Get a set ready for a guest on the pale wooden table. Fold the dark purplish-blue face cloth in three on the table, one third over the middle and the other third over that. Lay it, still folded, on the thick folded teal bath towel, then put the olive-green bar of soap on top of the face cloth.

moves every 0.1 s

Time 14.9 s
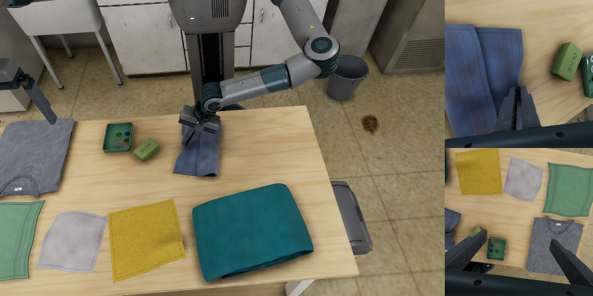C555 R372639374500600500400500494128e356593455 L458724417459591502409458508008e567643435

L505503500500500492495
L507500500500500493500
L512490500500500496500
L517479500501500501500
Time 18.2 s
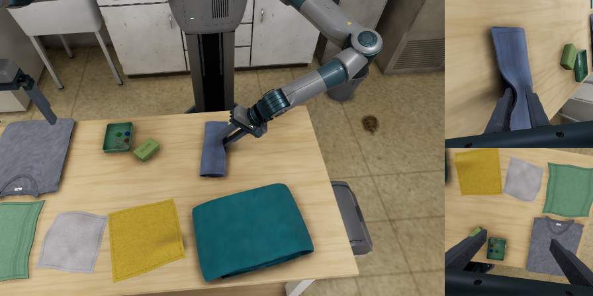C555 R372640374500600500400500494128e356593455 L491719414436577505423436506026e606652455

L513483501500498491503
L508482505502491490500
L500485511504481491506
L493488516506473492500
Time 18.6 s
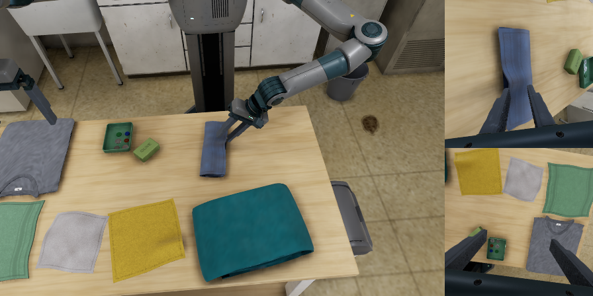C555 R372640374500600500400500494128e356593455 L493714416445584499417445494035e606644453

L491490519506469492505e492487492
L490492520507466492500e486508491
L489496521508462492505e481521489
L488499522508460492500
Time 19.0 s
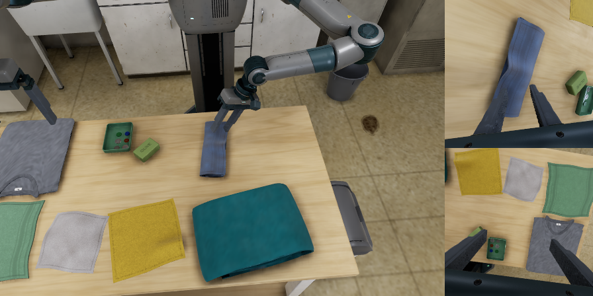C555 R372640374500600500400500494128e356593455 L489712423457589486422455456045e602643451

L489500523508459491505
L489501524508459491500
L489501525508458491505
L489502526508458491500
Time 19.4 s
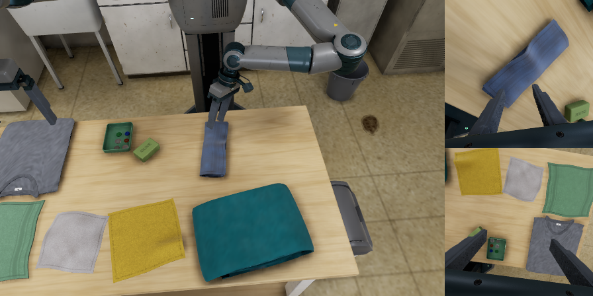C555 R372640374500600500400500494128e356593455 L486712431476595478448469420055e589647443

L490502527508459491503
L491501526508462491500e445504480
L492501524507466492500e452502484
L494500518505475494500
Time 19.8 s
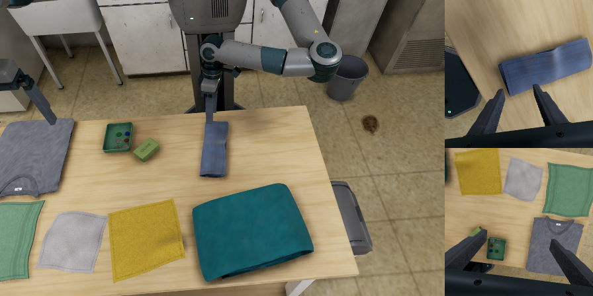C555 R372640374500600500400500494128e356593455 L482713439496598480485480403058e570648436

L498500511503486497500
hold
hold
L501499501
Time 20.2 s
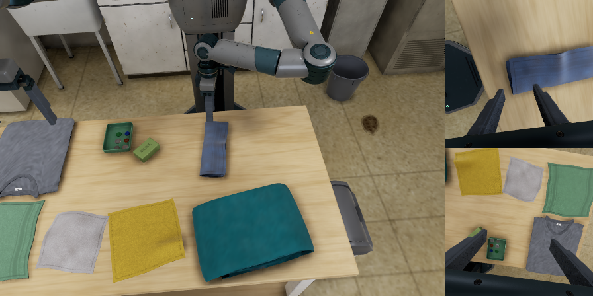C555 R372640374500600500400500494128e356593455 L482713441499598482493482402058e566648435

L500499501500500500500
L505507500
L514519499500499500500
L518529499
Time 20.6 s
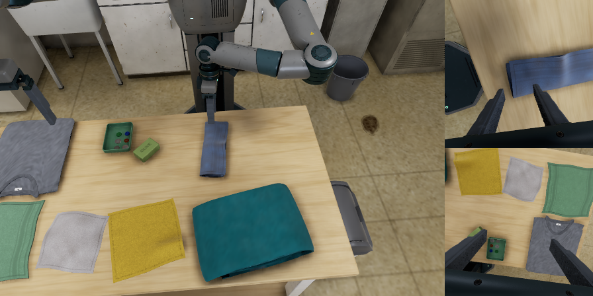C555 R372640374500600500400500494128e356593455 L484717440500598482493482402058e567650436

L514530500
L506524501
L501519501
L499511499499500500500
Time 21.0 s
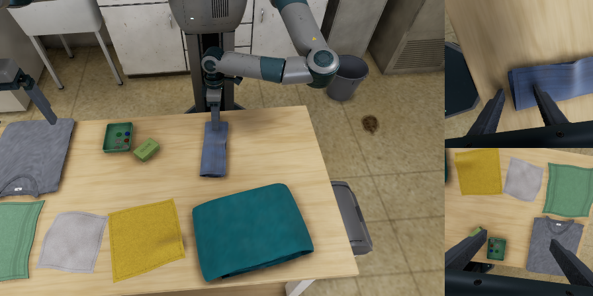C555 R372640374500600500400500494128e356593455 L487725440499598482494482402058e570656438

L500506497497500500488
L501501495496500500500
L501500493495500500482
L501499493496500500500
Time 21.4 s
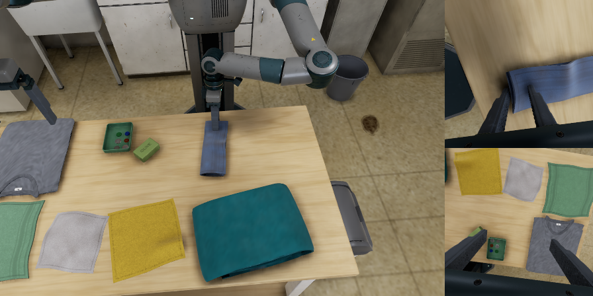C555 R372640374500600500400500494128e356593455 L486726438499597478494478403037e570657438

L500499494496500500490
L500498495502500500500
L501497496510500500495
L501495497518500500500
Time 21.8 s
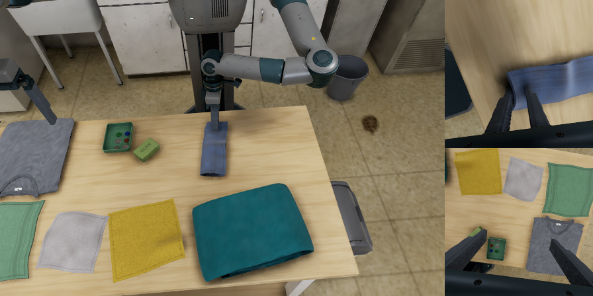C555 R372640374500600500400500494128e356593455 L486725436500598482493482402024e570656438

L501495498522500500495
L501495498524500500500
L500495498524500500495
L500495498522500500500
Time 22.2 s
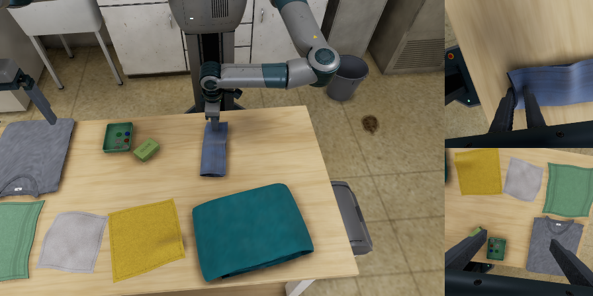C555 R372640374500600500400500494128e356593455 L486723435501600509493510401018e570654438

L500496498519500500491
L500497498512500500491
L501499499504500500493
L501495501494500500494
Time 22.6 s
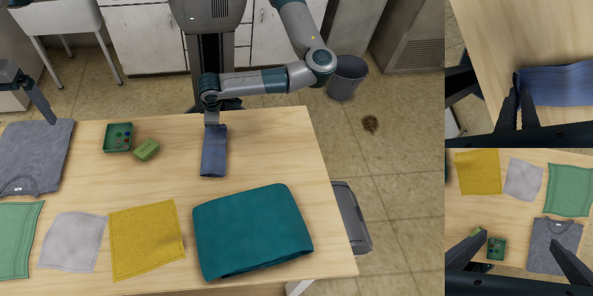C555 R372640374500600500400500494128e356593455 L486722434502598522493522403008e568654437

L501488501486500501500
L501475501480500501500
L501462498477500501500
L500452495476500501500
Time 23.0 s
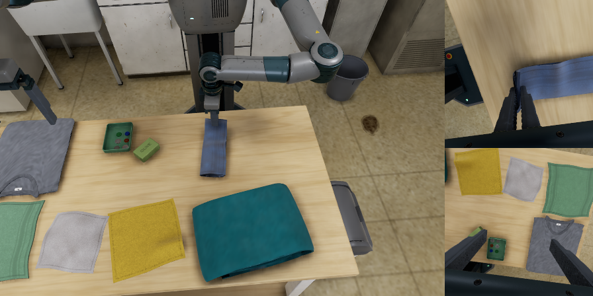C555 R372639374500600500400500494128e356593455 L486714434500600499493499400008e571649437

L500445490476500501500
L500453491481500500500
L501470494489500500500
hold
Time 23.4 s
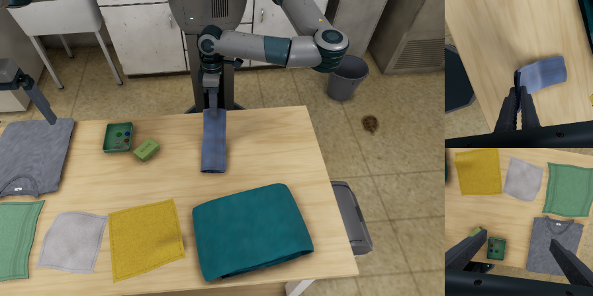C555 R372640374500600500400500494128e356593455 L486700431499598479493479402008e571638435

L501497500
hold
hold
L500497501499500500500
L500485496496500500500
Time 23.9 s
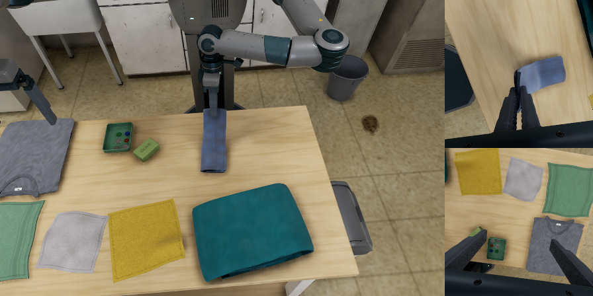C555 R372640374500600500400500494128e356593455 L486700431499598479493479402008e571637435

L500470490493500500500
Re504501496 L501452482490500500500e500465499
L501440478490500500500e501458500
L501433474491503500500e503453503
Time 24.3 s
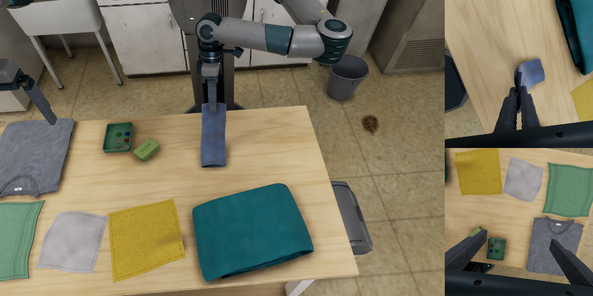C555 R372640374500600500400500494128e356593455 L486686425499595470493470405008e570627435

L501432472494506499500
L502434469496510499500
L502435466497512498500
L503440460497515498500
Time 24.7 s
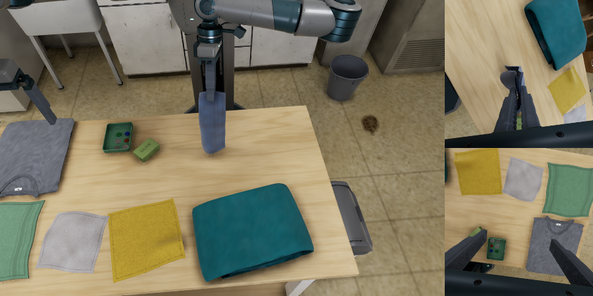C555 R372640374500600500400500494128e357594455 L485664415497594466484465408008e572613437

L503449453496518497500
L503464443496523496500
L504479436495527495500
L504490430495529495500
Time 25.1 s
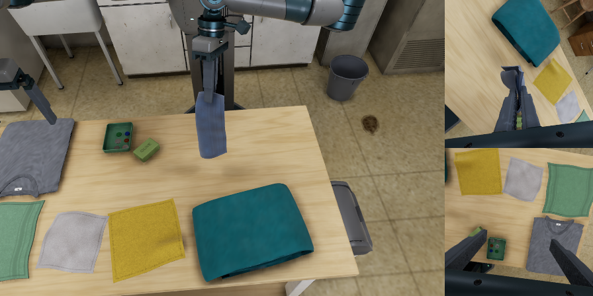C555 R372640374500600500400500494128e357594455 L485650396492593464460464416008e572607438

L504496429494529495500
L504498428495529495500
L504498429494529495500
L504498429494529495500
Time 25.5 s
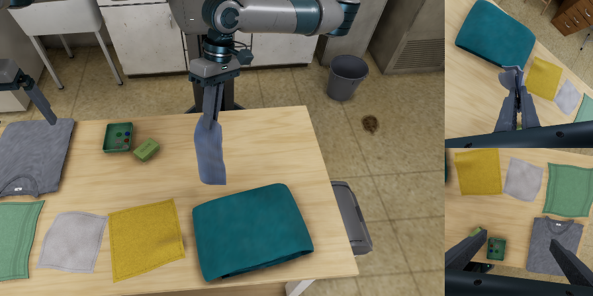C555 R372640374500600500400500494128e357594455 L486648371484592464433463436008e568610436

L504498430494529496500
L504498436495527496500
L503498442495524496500
L502498451495520496500
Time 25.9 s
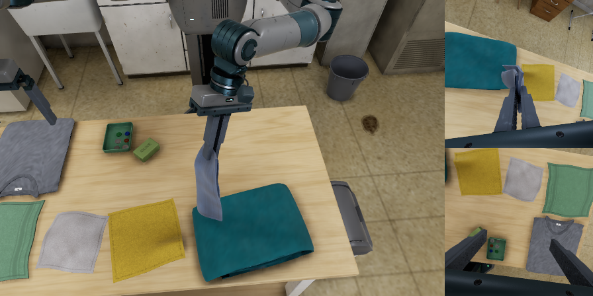C555 R372640374500600500400500494128e356594455 L486648349477591466414465463008e555610434

L502499459495517497500
L506507475496511498500
L511517490
L523531502498501500500
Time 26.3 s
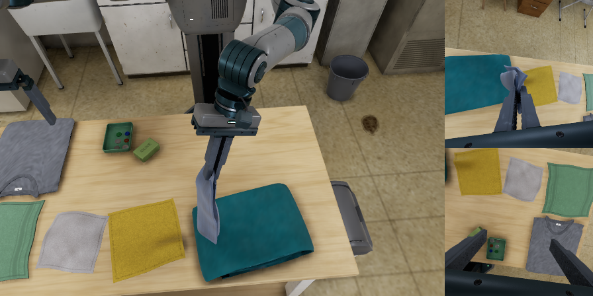C555 R372640374500600500400500494128e356594455 L487650338474591467409466478008e544611433

L535541508498500502500
L545547511499500504500
L550548512499501505500
L551548513499501506500
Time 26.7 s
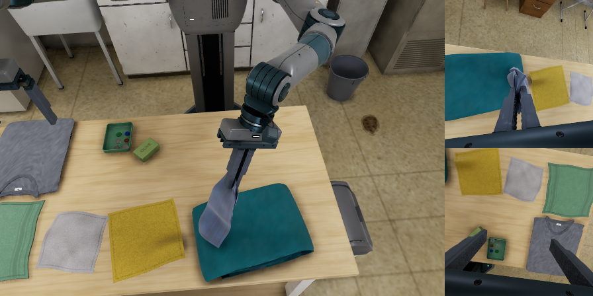C555 R372639374500600500400500494128e357594455 L500665339471589466410463478008e564622434

L551549513498500506500
L550550513498500506500
L549551512499500506500
L545551510499501505500
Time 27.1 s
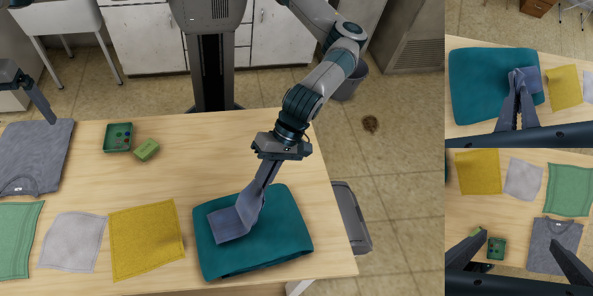C555 R372640374500600500400500494128e356594455 L517682343465586464413456479008e584636440

L540550509500501504500
L533546507
L527541506500500501500
L520533505
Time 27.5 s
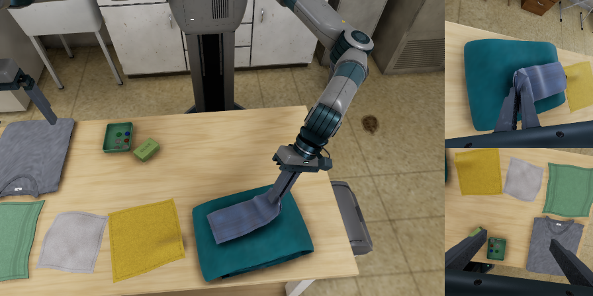C555 R372640374500600500400500494128e356594455 L529698344462585464414453480008e593646445

L514524504
L509514503
L505506502
hold
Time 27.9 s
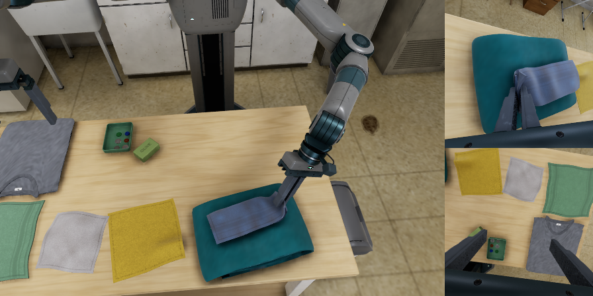C555 R372639374500600500400500494128e356594455 L533705345462585464414453480008e595650447

hold
hold
L502499501500500499510
L504498502500500499520
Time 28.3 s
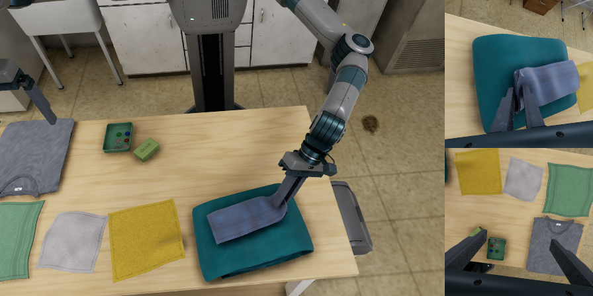C555 R372640374500600500400500494128e356594455 L533705345462585464414453480028e595650447

L506495503
L508493504500500500504
L513490506501500498500
L518488507501500496508
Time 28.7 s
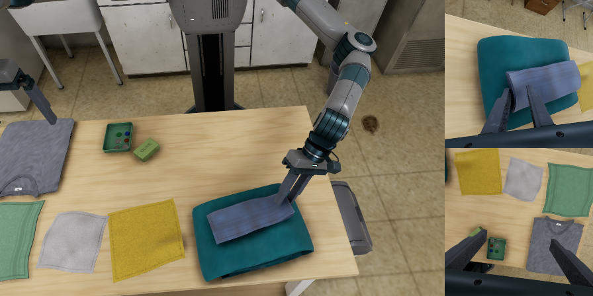C555 R372640374500600500400500494128e356594455 L537703346463586464414454479040e597649448

L521479508502500493500
L519470510503500492506
L501457513504498493500
L480452518505497496511
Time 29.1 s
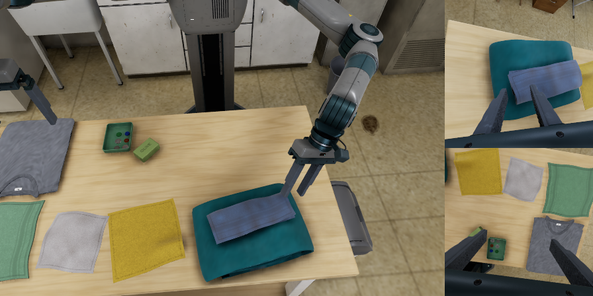C555 R372639374500600500400500494128e356594455 L541692349471590467410462477057e599642448

L455462525507494498500
L439478531509493499511
L430493535511492499500
L428498536511492499512
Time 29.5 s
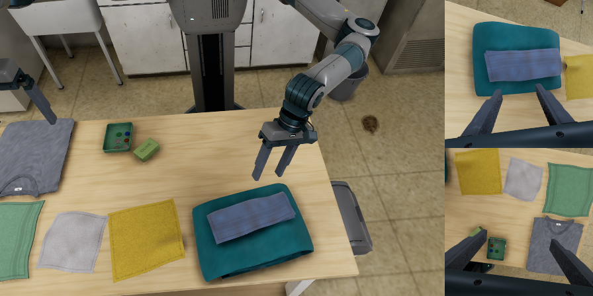C555 R372640374500600500400500494128e356594455 L521685360475593474412467466080e593635444

L428500537511491500500
L428500537511491500511
L428500537511491500500
L428499537511492500511
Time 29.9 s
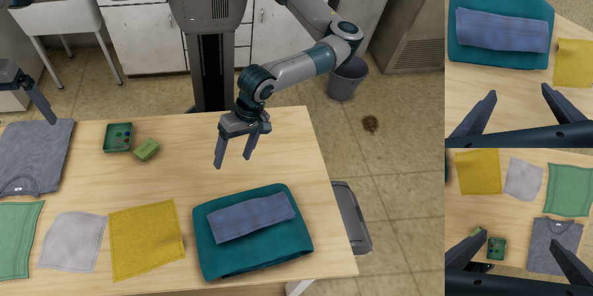C555 R372640374500600500400500494128e357594455 L496685372478596483416473453102e579633438

L427500537511492500500
L427501537511491500504
L428507537511491500500
L429513537511491500500
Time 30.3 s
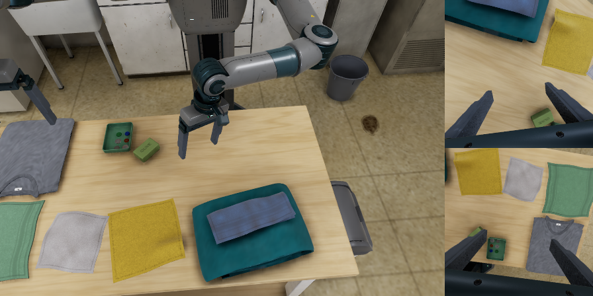C555 R372640374500600500400500494128e356594455 L471687385481598494422481441106e560632433

L431520536511492500500
L432525535510492500500
L433528535510492500500
L433529535509492500500
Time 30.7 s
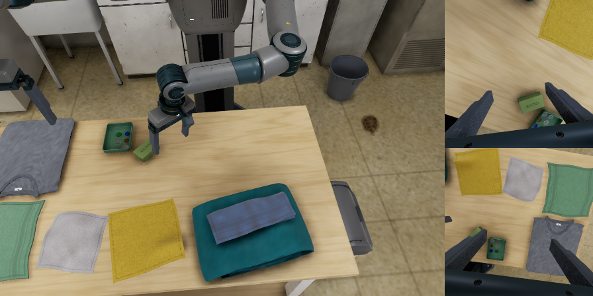C555 R372640374500600500400500494128e357594455 L448696398482598504428490432106e540636431

L433529535509492500500
L434527533509492500500
L443524530508493500500
L455518524506495500500
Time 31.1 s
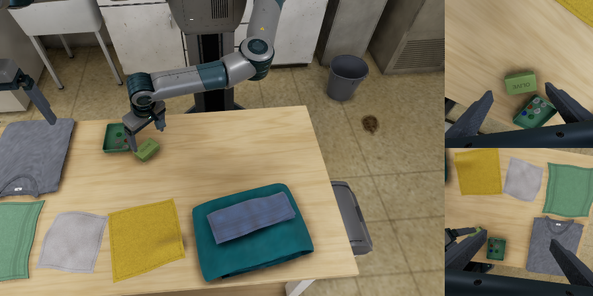C555 R372640374500600500400500494128e357594455 L427705409482598513434498425106e519642434

L473511515504497500500
hold
hold
hold
